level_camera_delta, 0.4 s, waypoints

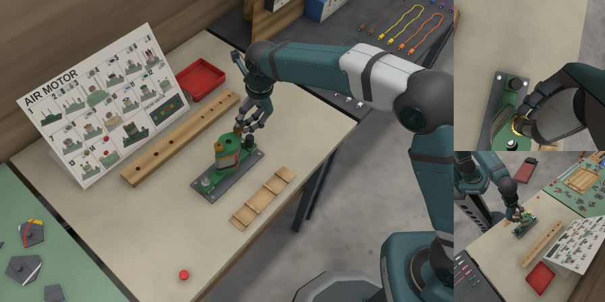R 39 794 644, -57 80 -19, 75 60 26, 5, tips 16 39 124, 22 58 125, 4 60 124. Base. Camera 964, 0 82 58, 100 0 0

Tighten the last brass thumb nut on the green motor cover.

R501500493499590500495t501503499i500497499m500499500 B500500500
